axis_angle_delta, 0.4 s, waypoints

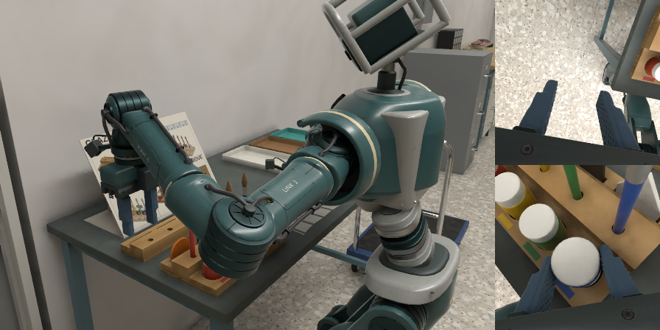R 296 70 71, 35 54 -77, 83 -55 0, 47. L 290 481 245, 0 0 -100, 1 -100 0, 44. Base. Camera -287 925 614, 56 -75 -35, -80 -60 -1

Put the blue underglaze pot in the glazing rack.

right position: 0.1 -0.1 -0.7; gripper: 4.2
left position: 0.0 0.0 0.0
base: 0.0 0.0 0.0
